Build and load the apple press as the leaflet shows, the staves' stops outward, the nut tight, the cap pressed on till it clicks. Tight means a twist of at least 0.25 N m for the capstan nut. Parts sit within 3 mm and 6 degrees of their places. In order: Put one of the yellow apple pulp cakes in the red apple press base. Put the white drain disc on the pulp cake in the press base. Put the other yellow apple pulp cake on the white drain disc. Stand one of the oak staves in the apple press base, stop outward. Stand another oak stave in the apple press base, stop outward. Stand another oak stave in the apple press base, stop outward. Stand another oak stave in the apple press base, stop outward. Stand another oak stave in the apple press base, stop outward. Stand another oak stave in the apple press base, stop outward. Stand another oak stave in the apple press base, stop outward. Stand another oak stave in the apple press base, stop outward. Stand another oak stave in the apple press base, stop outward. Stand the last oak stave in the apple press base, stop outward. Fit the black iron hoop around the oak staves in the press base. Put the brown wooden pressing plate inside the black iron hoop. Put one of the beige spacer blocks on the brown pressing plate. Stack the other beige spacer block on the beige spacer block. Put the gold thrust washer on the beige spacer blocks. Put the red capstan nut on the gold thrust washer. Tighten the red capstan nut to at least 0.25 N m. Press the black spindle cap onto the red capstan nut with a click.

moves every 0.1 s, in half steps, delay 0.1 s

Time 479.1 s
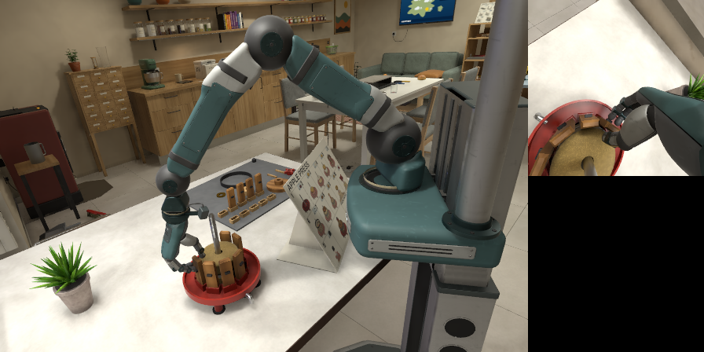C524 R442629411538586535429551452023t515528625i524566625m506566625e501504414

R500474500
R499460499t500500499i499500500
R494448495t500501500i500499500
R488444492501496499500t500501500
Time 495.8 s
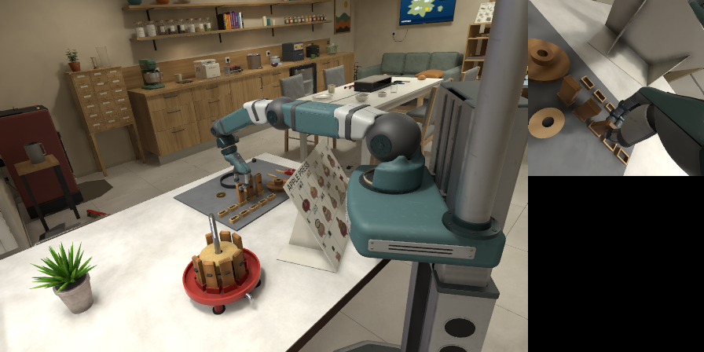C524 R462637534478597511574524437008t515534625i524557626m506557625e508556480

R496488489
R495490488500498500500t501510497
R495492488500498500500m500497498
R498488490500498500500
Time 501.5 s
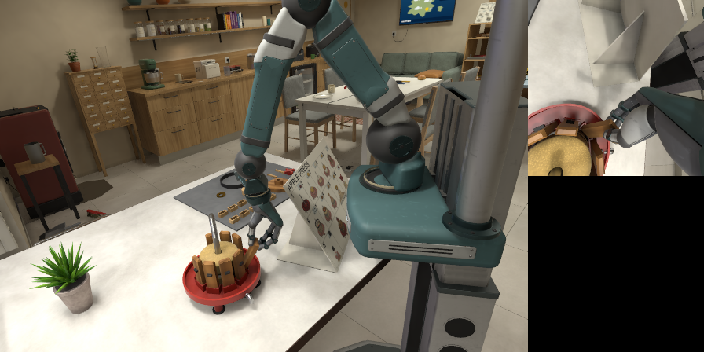C524 R482628423451586487584551517010t516533625i524558627m507557626e521488420

R485500511500504500500t499493500i501511500m500509500
R482500511i500509499
R478502507500502500500t500498500i500505499m500504500
R475502502i499500499
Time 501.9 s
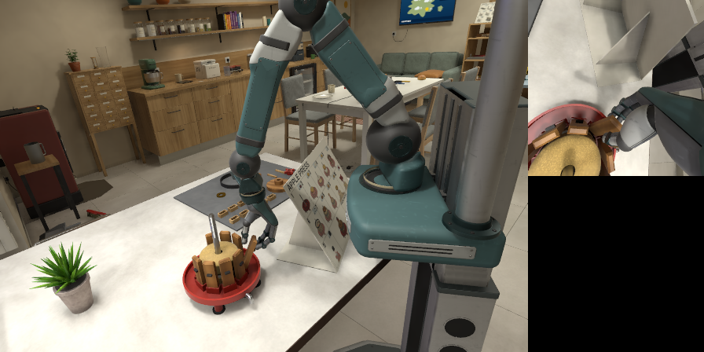C524 R478628426451586488585551515025t515527625i524567626m507566626e519489421

R474502499
R477502499
R480504498500498500500
R486504498
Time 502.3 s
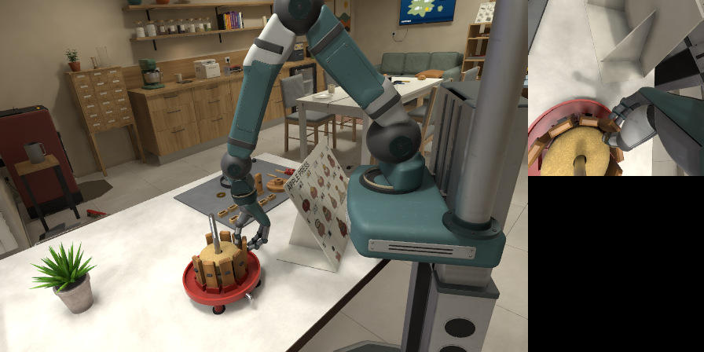C524 R473628425451586488585550515023t515527624i524566625m507566625e517490421

R493502499
hold
hold
R500496500t500497500i500503500m500504500
R500490500
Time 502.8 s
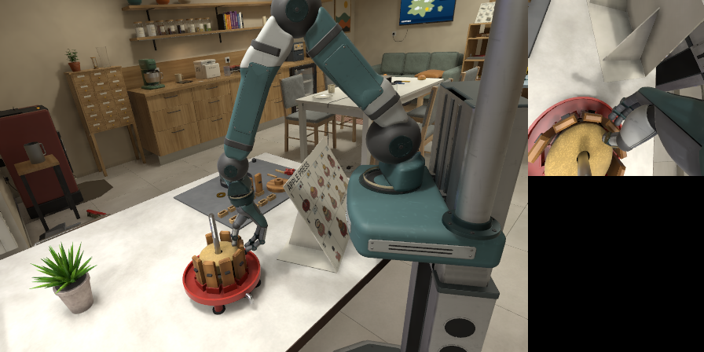C524 R472629425451586487585550515023t515528624i524566625m507566625e515491421

R500474500t500497500
R503460500t500499500m499500500
R510448501m500499500
R516444506500502500500t500501500i500499500
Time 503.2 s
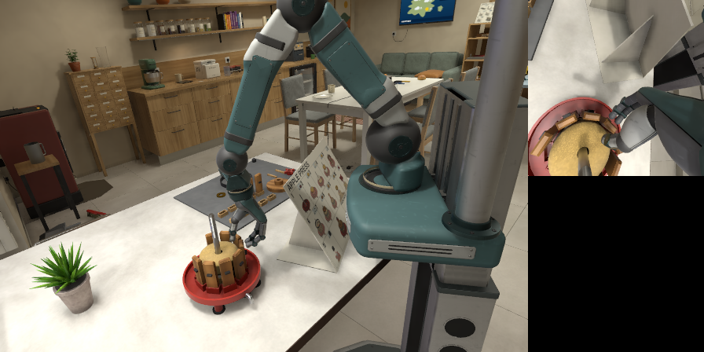C524 R472624425451586487585550515030t515525624i524569625m506569625e519488421

R515450519500508500500
R514464536500512497500
R505484558500520494500
R498498578500526494500
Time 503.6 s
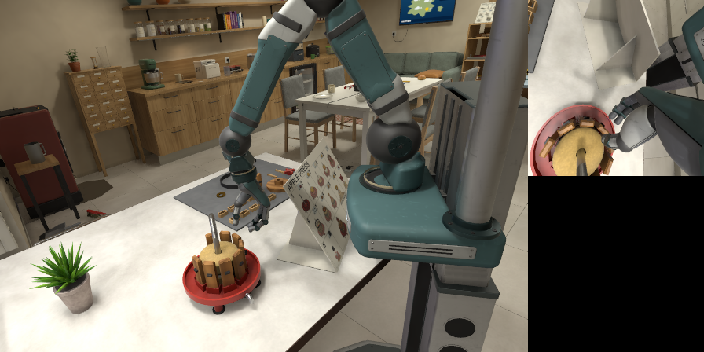C524 R475614429451587490586550511028t515525624i524568625m507568625e529483422

R495508599498534493500
R494510618498538490500
R492510627498540490500
R491510628497538492500
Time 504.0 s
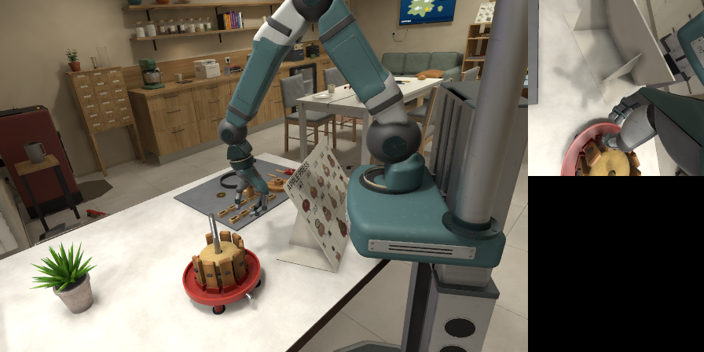C524 R475614451455589500589545491028t515525624i524568625m507568625e526486432

R491510628497536492500
R491510628497536492500
R489510630497534492500
R488510628497530492500
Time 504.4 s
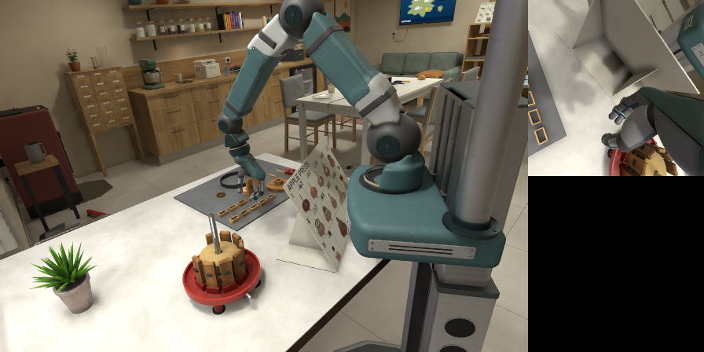C524 R474616479462592508586538466028t515525624i524568625m507568625e520494447

R488510628497528492500
R488510631497528495500
R490510632497526495500
R491510631495522493500
